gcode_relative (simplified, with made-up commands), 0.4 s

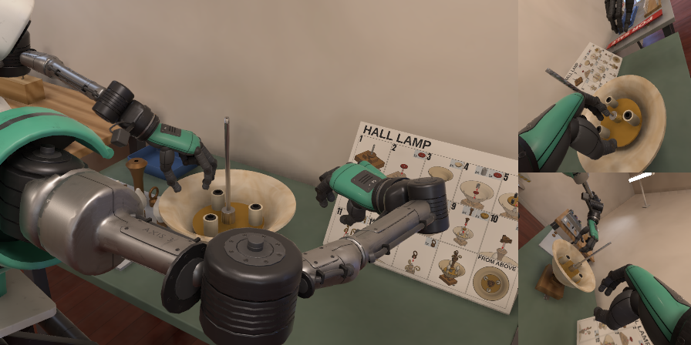R 490 -340 993, 34 47 -81, 0 86 50, 28, tips 15 25 124, 24 68 125, 6 69 125, -10 40 66, -21 39 60. L 429 -28 941, 16 -8 -98, -73 66 -17, 42, tips 15 -18 125, 24 -75 125, 6 -75 126, -10 -41 63, -22 -40 56. Base. Camera -200 -813 1504, 64 61 -47, 69 -72 1

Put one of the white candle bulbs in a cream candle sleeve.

T1 G91 G1 X0.0 Y0.0 Z0.0 A0.0 B0.0 C0.0 S28.5
T2 G91 G1 X7.1 Y90.3 Z-7.7 A6.6 B3.8 C5.6 S41.8
T2 M100 (ring) 0.1 -0.2 2.4
T2 M100 (little) -0.2 0.1 1.0
